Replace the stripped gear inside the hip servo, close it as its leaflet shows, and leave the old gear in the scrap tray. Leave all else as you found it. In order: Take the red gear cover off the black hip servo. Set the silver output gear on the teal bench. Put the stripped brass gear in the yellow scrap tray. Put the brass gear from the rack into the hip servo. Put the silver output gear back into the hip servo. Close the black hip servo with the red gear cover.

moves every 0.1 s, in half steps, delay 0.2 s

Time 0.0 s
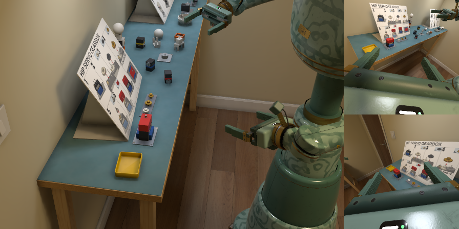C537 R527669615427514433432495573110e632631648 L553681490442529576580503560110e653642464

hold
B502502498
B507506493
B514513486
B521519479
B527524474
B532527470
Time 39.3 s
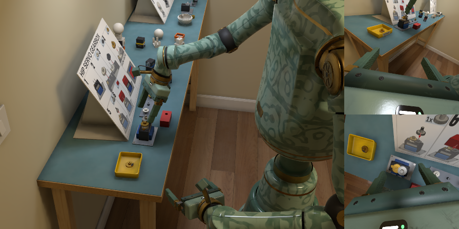C537 R484720551465593486465501594084e556678607 L516731475459529587591503541110e603685413

R546522544500534500500
R548524547501534498500
R547524546501532498500
R543524545501532498500
R537526538501530498500
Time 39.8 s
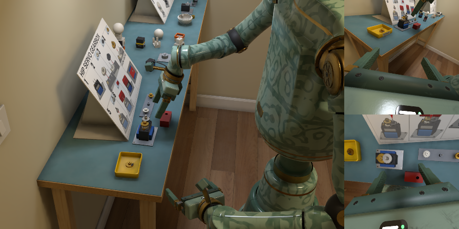C537 R495724562463593497494501600084e567680613 L516731475459529587591503541110e603685413

R527526526501526498500
R515524514502518501500
R506520507502512501500
R504514502
R502504501500504500500
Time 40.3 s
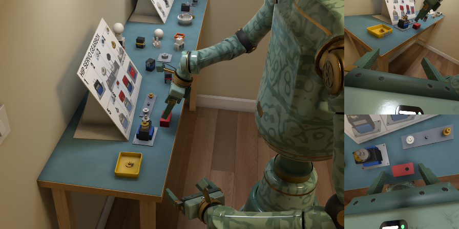C537 R501731568464593505514500599084e574682614 L516731475459529587591503541110e603685413

R500500500
R500500500500500500500
hold
R500506500
R497516501
R496526500
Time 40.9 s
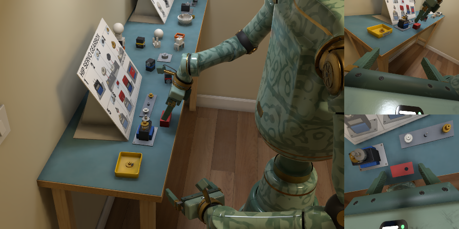C537 R501732568464593506516500599084e574683614 L516731475459529587591503541110e603685413

R496530498
R498528499
R502524501e507508490
R503516499e506506492
hold
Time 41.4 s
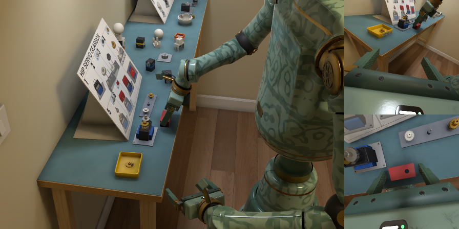C537 R500739568464593506516500599084e575684612 L516731475459529587591503541110e603685413

R500500500
hold
hold
R500500500500500500460
R500500500500500500460
R500500500500500500460
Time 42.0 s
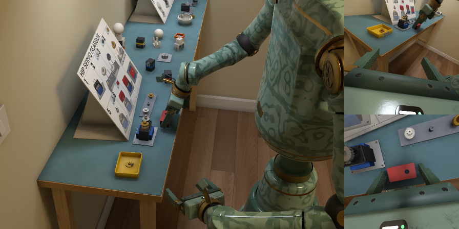C537 R500740568464593506516500599066e575684612 L516731475459529587591503541110e603685413

R502500501500500500490
R502490501500500500490
R500474500500500500490
R500450500
R500426500
R491412491
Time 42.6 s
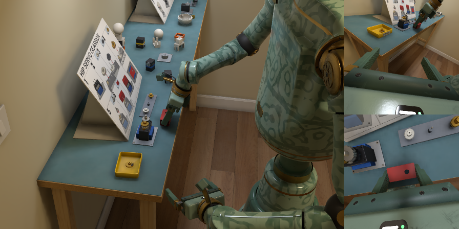C537 R500737568464593506516500599063e575683613 L516731475459529587591503541110e603685413

R476410475
R461424453
R445446434e432508424
R436466425
R437478423
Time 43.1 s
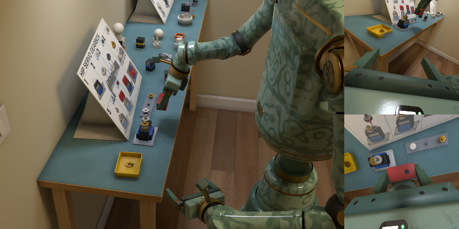C537 R494716562464593506516500599063e563683605 L516731475459529587591503541110e603685413

R451500439
R473528467
R492544489
R500540500
R502526501
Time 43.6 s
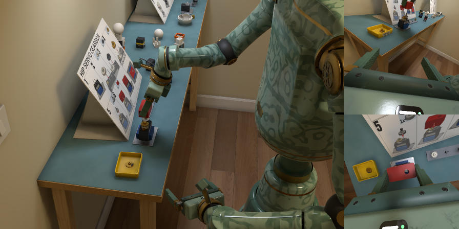C537 R482717547464593506516500599063e553682592 L516731475459529587591503541110e603685413

hold
hold
hold
hold
R502504501
R502510501
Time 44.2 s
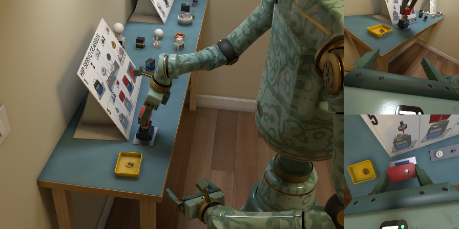C537 R482721547464593506516500599063e554682593 L516731475459529587591503541110e603685413

R500512500
R499510502
R500510500
R500510500
R501510498
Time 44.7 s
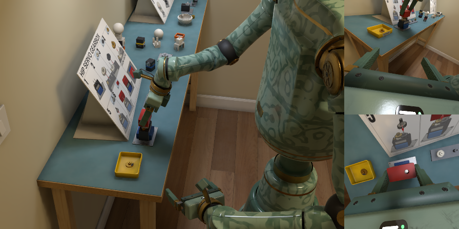C537 R482724547464593506516500599063e554682593 L516731475459529587591503541110e603685413

R502510501
R502510501
R502510501
R500512500
R500510500
